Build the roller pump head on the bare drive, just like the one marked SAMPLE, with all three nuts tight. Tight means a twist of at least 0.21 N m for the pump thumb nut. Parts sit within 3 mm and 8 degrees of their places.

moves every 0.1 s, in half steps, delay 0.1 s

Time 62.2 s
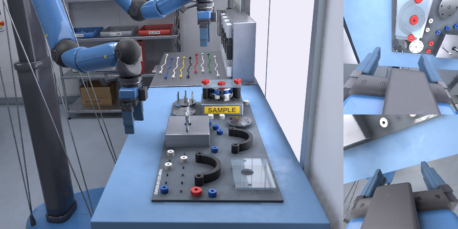C521 R463606510500600500481500402094e404557562 L529566624499600500481500402094e461532658

hold
B501497501
B504489503
B509479505
R501504494 B513469507
B517459509
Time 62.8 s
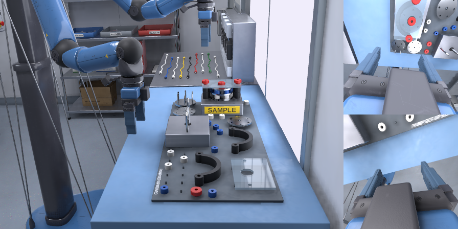C521 R466605504500600499482499402094e406557554 L530566619500600499482499402094e463532651

B520451511
B522446513
B524443514
B525441514
B525440514
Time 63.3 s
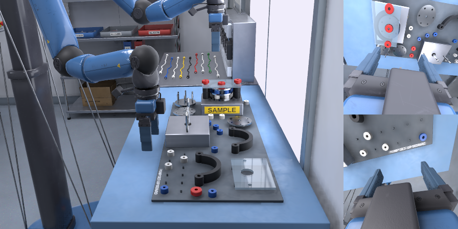C521 R480606476500600500487500401094e418557524 L538566594499600500487500401094e469532624

B524442514
B523445513
B520450512
L498498504 B517457510
B514466508
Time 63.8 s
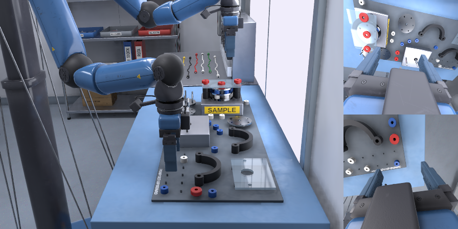C521 R494607450499600500492500400094e429556496 L547567570499600500492500400094e476532598

B510476506
B505487504
hold
hold
hold
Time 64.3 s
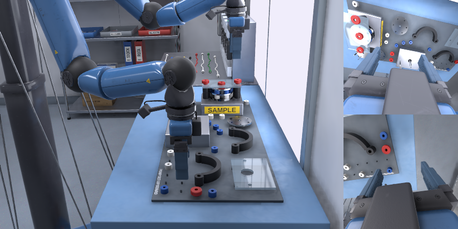C521 R498606445500600500493500400094e433556490 L549566567499600500493500400094e478532592

hold
hold
hold
hold
hold
